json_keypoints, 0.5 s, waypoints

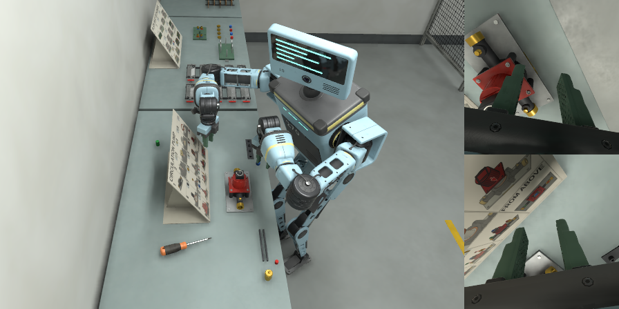R 450 -221 123, 0 0 -100, -85 -52 1, 34. L 319 33 155, 0 0 -100, -35 94 0, 39. Base. Camera 1013 867 1260, -38 -60 -70, -86 50 4
{"right": {"points": [450.3, -221.0, 243.4, 472.9, -207.3, 123.2, 426.7, -235.4, 123.5]}, "left": {"points": [319.8, 33.0, 274.6, 309.1, 60.3, 154.5, 329.9, 5.3, 154.6]}, "base": [0.0, 0.0, 0.000]}

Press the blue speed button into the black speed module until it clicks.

{"right": {"points": [450.2, -220.9, 243.5, 472.8, -207.2, 123.4, 426.5, -235.3, 123.7]}, "left": {"points": [307.7, 10.1, 257.5, 300.7, 37.1, 137.5, 313.9, -17.1, 137.5]}, "base": [0.1, 0.6, -0.001]}
